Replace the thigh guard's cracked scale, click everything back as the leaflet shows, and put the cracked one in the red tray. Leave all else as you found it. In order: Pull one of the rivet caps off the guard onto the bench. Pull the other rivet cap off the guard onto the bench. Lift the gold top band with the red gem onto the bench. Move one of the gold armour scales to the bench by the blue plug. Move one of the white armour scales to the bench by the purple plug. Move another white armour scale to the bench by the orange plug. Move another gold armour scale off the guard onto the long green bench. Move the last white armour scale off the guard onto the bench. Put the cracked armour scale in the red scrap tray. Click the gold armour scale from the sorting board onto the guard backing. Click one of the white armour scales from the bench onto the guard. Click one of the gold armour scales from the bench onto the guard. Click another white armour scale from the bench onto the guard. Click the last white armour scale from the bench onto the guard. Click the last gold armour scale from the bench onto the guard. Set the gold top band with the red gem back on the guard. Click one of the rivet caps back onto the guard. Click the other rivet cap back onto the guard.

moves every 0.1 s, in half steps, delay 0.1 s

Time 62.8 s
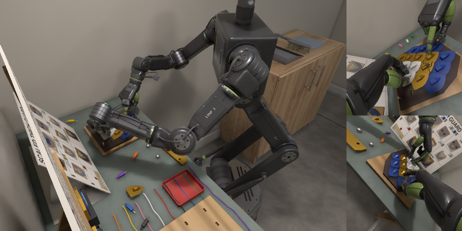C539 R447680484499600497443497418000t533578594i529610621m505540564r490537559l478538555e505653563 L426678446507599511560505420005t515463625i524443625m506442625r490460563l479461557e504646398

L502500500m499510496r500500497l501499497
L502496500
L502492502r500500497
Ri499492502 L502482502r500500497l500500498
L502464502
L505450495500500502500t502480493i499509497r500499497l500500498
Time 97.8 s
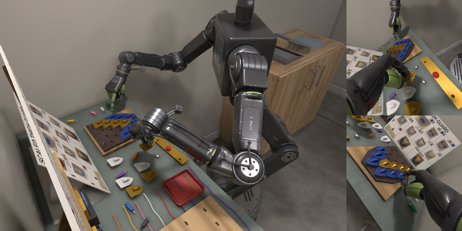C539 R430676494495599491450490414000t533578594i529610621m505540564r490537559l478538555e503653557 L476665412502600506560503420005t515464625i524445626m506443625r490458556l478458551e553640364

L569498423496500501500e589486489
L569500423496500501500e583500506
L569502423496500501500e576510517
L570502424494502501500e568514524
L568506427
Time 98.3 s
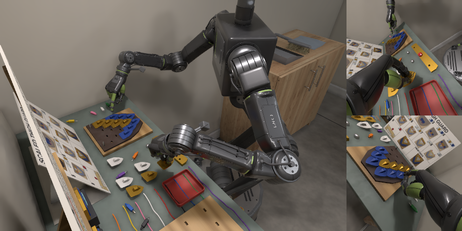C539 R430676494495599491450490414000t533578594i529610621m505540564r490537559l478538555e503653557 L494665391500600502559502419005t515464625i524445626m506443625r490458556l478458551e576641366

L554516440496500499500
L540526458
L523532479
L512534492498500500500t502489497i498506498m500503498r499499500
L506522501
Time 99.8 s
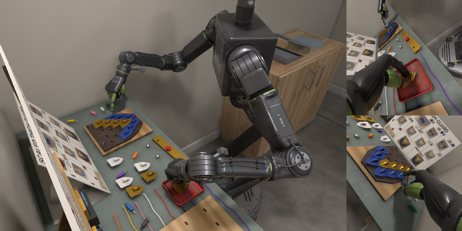C539 R430676494495599491450490414000t533578594i529610621m505540564r490537559l478538555e503653557 L504681381500600500560500420006t516465625i524444626m507443625r489457556l478458551e586647374

Lt500503500i500497500m500496500
Lt500505500i500495500m500494500
Lt500511499i500486500m500488500r500502503l501502502
Lt500509499i500489499m500492500r500501503l501502503
Lt499505499r500502506l501502506
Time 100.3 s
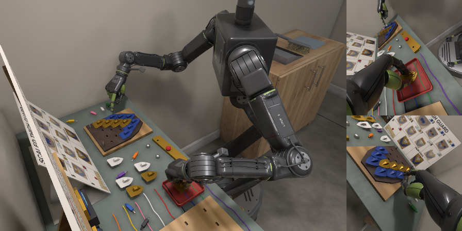C539 R430676494495599491450490414000t533578594i529610621m505540564r490537559l478538555e503653557 L504681381500600500560500420027t516474625i524433626m507432625r490458558l478460553e586647374

Li500499500r500500504
hold
Lr500500502l500500502
Lr500500502l500500502
hold
Lr500500502
hold
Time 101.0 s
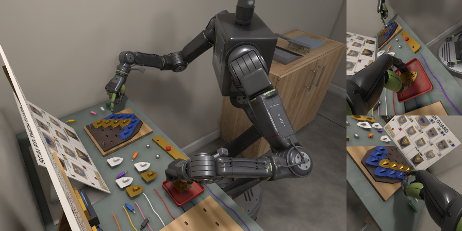C539 R430676494495599491450490414000t533578594i529610621m505540564r490537559l478538555e503653557 L504681381500600500560500420029t515475624i524432626m507431625r490459565l478461559e586647374

Lr500501501
Lr500501501
L502494502
L502478502
L500460498
L497448477500500498500
L496450454t500496500i500505499m500504500
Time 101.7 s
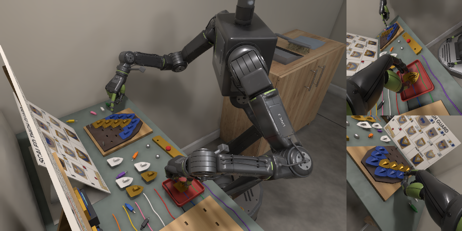C539 R430676494495599491450490414000t533578594i529610621m505540564r490537559l478538555e503653557 L503674379500600500560500420029t515475624i524432626m507431625r490460566l478461559e585644371

L495468429505500497500
L497486411507500497500t500496500i500505500m500505500
L495494403505502497500t501500500i500499500m499500500
L493498404505502497500t500496499i500502499m499502499r500500499
L493498404505500497500t500498500i500501500m500501500r501500500
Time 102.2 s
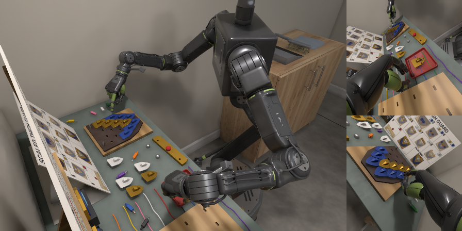C539 R430676494495599491450490414000t533578594i529610621m505540564r490537559l478538555e503653557 L502670356503600506559503419021t515471624i524436625m506435625r490460566l478461559e576637363

L495500403505500497500t500497500i500503500m500502500
L495498403503502495500t500494499i499504500m500503500r500500498l501500498
L494498406503502495500t500502500i500499500m500499500r499500500l500500501
L495502423503500497500t500502501m500499501l500500501
L496506444
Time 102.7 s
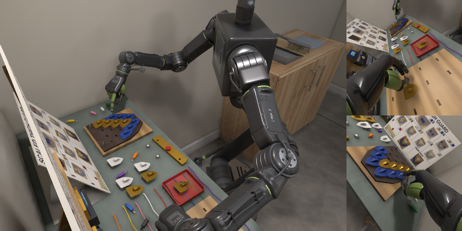C539 R430676494495599491450490414000t533578594i529610621m505540564r490537559l478538555e503653557 L500670331507599511559505419017t515469624i524438625m506437625r490460565l478461559e560623355

R503498503 L500514465500500500500r500500501
L502526484
L500524498
L502512502
hold
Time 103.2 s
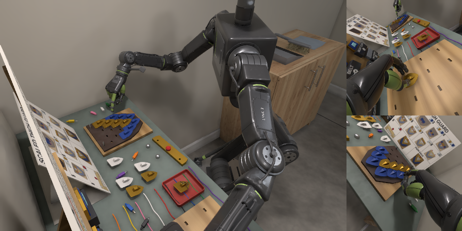C539 R430676494495599491450490414000t533578594i529610621m505540564r490537559l478538555e503654557 L500675325507599512559506419019t515470625i524436625m506436626r490460566l478461560e553623355

L503498505
L501498506
L501498504
hold
hold
hold
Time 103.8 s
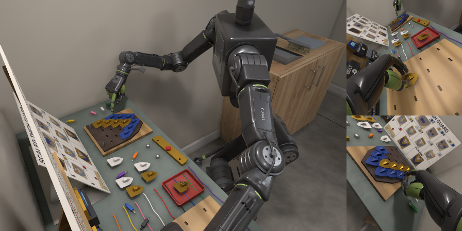C539 R430676494495599491450490414000t533578594i529610621m505540564r490537559l478538555e503653557 L499676326507599512559505419019t515470625i524436625m506436626r490460566l478461560e553623355

hold
hold
L503496505
hold
L503496505
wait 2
L506506501
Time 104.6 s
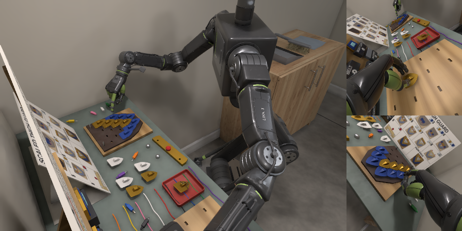C539 R430676494495599491450490414000t533578594i529610621m505540564r490537559l478538555e503653557 L499676326507599512559505419019t515470625i524436625m506436626r490460566l478461560e553623355

L508516500500498502500
L506522501
L502520502
L501510504
hold
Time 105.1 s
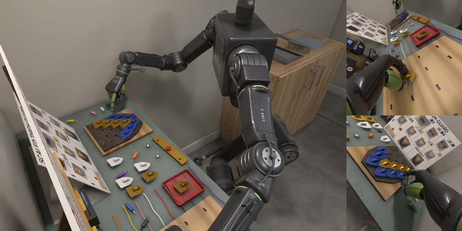C539 R430676494495599491450490414000t533578594i529610621m505540564r490537559l478538555e503653557 L500680326506599511559506420019t515470625i524436625m506437626r490460566l478461560e553625356

hold
Lt500494499i500504500m500506499
Lt500494500m500506500
Lt500494500i500504500
L503500503t500495500i500505500m500505500
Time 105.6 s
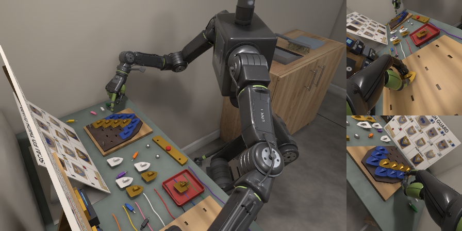C539 R430676494495599491450490414000t533578594i529610621m505540564r490537559l478538555e503653557 L500680326506599511559506420010t515466625i524440625m506442626r490460566l478461560e553625356

Lt500494499m500500499
Lt499499499i500505500m500500499
Lt500497499i500501500m500502499
Lt500493498i499502499m500506499r500500499l501500499
Lt501488497i499504498m500508498r500500497l501500497
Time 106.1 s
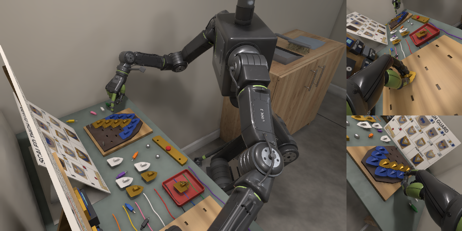C539 R430676494495599491450490414000t533578594i529610621m505540564r490537559l478538555e503653557 L500680326506599511559506420008t515465625i524443626m506441625r490460566l478461560e553625356

Lt501486496i498506498m499508497
L503494503r500500497
L503486503r500500497l501500497
L503464503m500507497e514480493
L503444507r500500497
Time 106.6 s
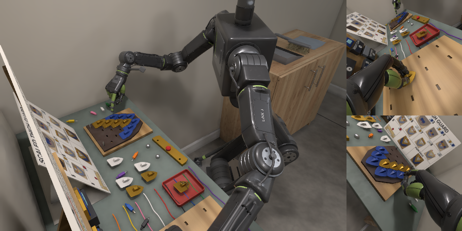C539 R430676494495599491450490414000t533578594i529610621m505540564r490537559l478538555e503654557 L500679326506599512559506420006t515464625i523443626m506443626r490460562l479461556e554623355

L495434523r500499497l500500498
L485438542
L471460567502500498500r500499497l500499498
L459482591503500497500
L455494599503500497500
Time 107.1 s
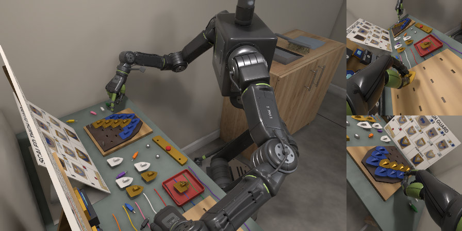C539 R430676494495599491450490414000t533578594i529610621m505540564r490537559l478538555e503654557 L495666337507599512559505420006t516464625i523443626m506443626r490459558l479460553e561623355

L455498599503500497500r500499499l500499499e501516506
L453500600505500497500e491510504
L453500600505500497500e483508502
L451500600503500497500r499499499l500499499
L451500602503500497500
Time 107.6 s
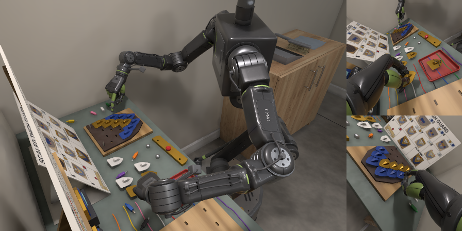C539 R430676494495599491450490414000t533578594i529610621m505540564r490537559l478538555e503654557 L482666363512598514559504419006t516464625i523443626m506443626r490458557l478459551e558626356

L451500600504498499500
L453500598504498499500
L453496600502500498500
L453492600503500497500
L453494600
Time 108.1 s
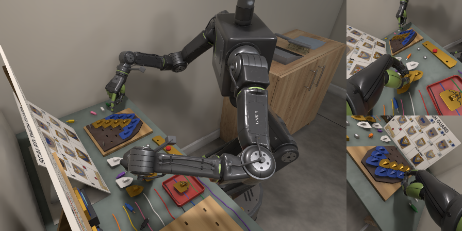C539 R430676494495599491450490414000t533578594i529610621m505540564r490537559l478538555e503654557 L469666390515597516559504420006t516464625i523443626m506443626r489458556l478458551e545632360

L455496601502500498500
L457498599505500497500
L458498597
L455498599502500498500
L453498598503500497500
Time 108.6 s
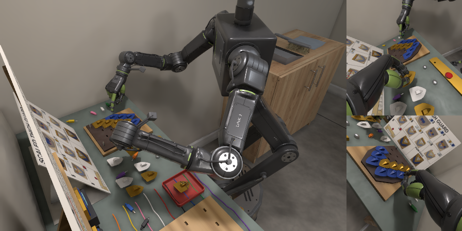C539 R430676494495599491450490414000t533578594i529610621m505540564r490537559l478538555e503654557 L456666417519596519559504420006t516464625i523443626m506443626r489458556l478458551e527641371

L453500598503500497500
L453500600502500498500
L455498601502498498500
L458500597503498497500
L466508580t500488496i499506497r500499500
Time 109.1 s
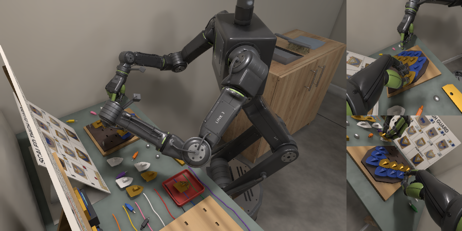C539 R430676494495599491450490414000t533578594i529610621m505540564r490537559l478538555e503654557 L443666444522595521560504420006t516463625i523443626m506443626r489458556l478458551e509644389

L474520560502500500500
L484530533502500500500
L495536513
L500524502
hold
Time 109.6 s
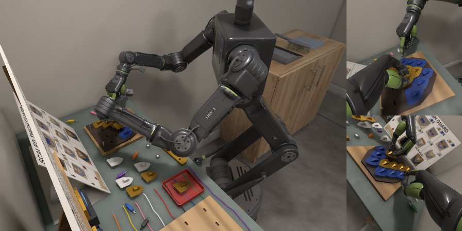C539 R430676494495599491450490414000t533578594i529610621m505540564r490537559l478538555e503654557 L438674456524594523560504420006t516464625i523443625m506443626r490457556l478458551e506646396

hold
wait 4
L500498498
hold
hold
L502498500
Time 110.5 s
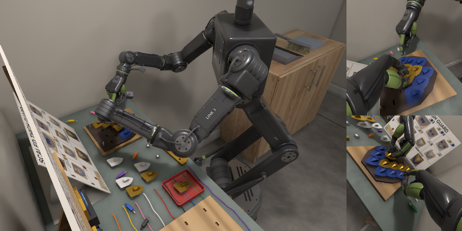C539 R430676494495599491450490414000t533578594i529610621m505540564r490537559l478538555e503654557 L437674455523595523560504420006t516464625i523443625m506443626r490457556l478458551e506646396

hold
L502498500500500502500
L506498501496504507500
L508498502491510512500
L508500502491510514500
L508500502493508513500
L506502501496506509500
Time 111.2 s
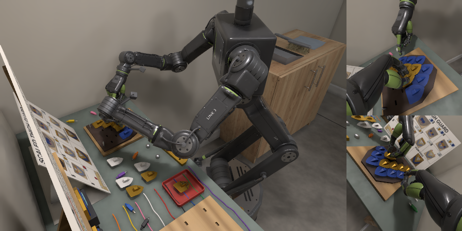C539 R430676494495599491450490414000t533578594i529610621m505540564r490537559l478538555e503654557 L438675455514598515553505416006t516464625i523443625m506443626r490457556l478458551e507646394

L504504501
L502506500
L502508500
L502508502
L502506500
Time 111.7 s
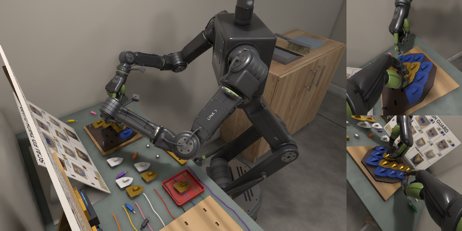C539 R430676494495599491450490414000t533578594i529610621m505540564r490537559l478538555e503654557 L438677455514598515553506415006t516464625i523443625m506443626r490457556l478458551e508647394

L502506500
L502506500t499488496i500505499
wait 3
Lt499494498i499503499m500504498
L502500498t500499500i499500500m500500501
L502498498t500502500i500498500m500498500
L502494498t500504500i500496500m500496500
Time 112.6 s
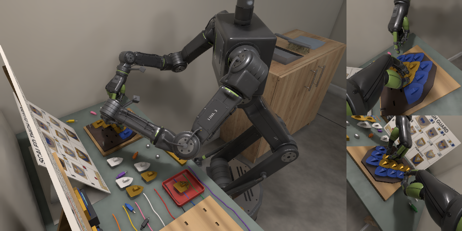C539 R430676494495599491450490414000t533578594i529610621m505540564r490537559l478538555e503654557 L438678455514598515553506415007t516464625i524442626m506442626r490457556l478458551e508648395

L504478499t500507500i500493500m500492499r500501502l500501501
L508458494i500493500r500500504l501503503
L523454470494498507500t500504500i500497500m500496500r500501505l500501504
L541464446489498514500m500499500r500501503l500501503
L551480429488498518500m500501500r500503504l501501506
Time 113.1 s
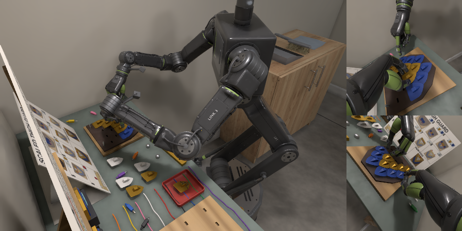C539 R430676494495599491450490414000t533578594i529610621m505540564r490537559l478538555e503654557 L441670450510599512553505416022t516471625i524435626m506434626r490458560l478460554e512645387

L555492420487498520500r500502504
L558498417487498520500
L558498417487496520500r500500502
L556498416485496519500r500500502
L556498414485498519500
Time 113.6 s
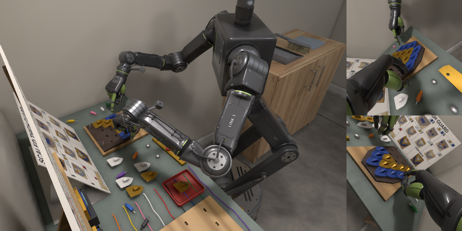C539 R430676494495599491450490414000t533578594i529610621m505540564r490537559l478538555e503654557 L455669427491600500555505417021t516471625i524436626m506435625r490460565l479461559e535640367

L555500418487498520500
L552504425487496520500e593410443
L541514446489498514500e567412458
L528526465492500506500
L514536483497500503500
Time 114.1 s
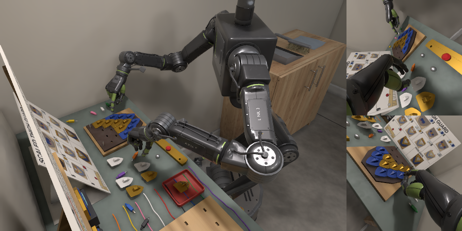C539 R430676494495599491450490414000t533578594i529610621m505540564r490537559l478538555e503653557 L468671408475596488556505417021t516471625i524436626m506435625r490460566l479461559e556620354

L505538495
L504524501
L503508503
hold
L502498502
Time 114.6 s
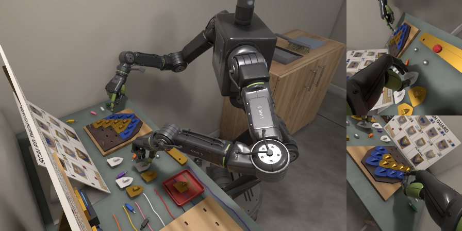C539 R430676494495599491450490414000t533578594i529610621m505540564r490537559l478538555e503654557 L468678406474596488556505417021t516471625i524436626m506435625r490460566l479461559e558622355

hold
hold
L503504503
L503512505
L501514504
L498512502
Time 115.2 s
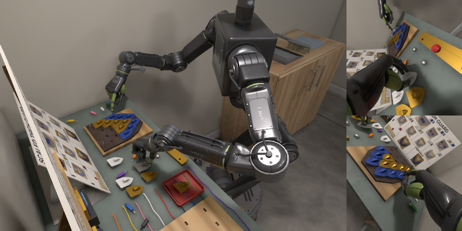C539 R430676494495599491450490414000t533578594i529610621m505540564r490537559l478538555e503654557 L468681406474596488556505417021t516471625i524436626m506435625r490460566l479461559e558624355

L498510500
L500508500
L500504500
hold
hold
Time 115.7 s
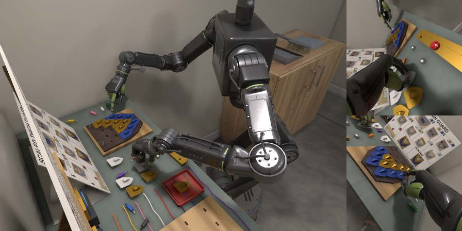C539 R430676494495599491450490414000t533578594i529610621m505540564r490537559l478538555e503654557 L468683406474596488556505417021t516471625i524436626m506435625r490460566l479461559e558626356

Lt499494500i500505500m500505500
hold
Lt500494500i500506500m500505500
Lt500494500i500506500m500506500
Lt500495500i500506500m500505500
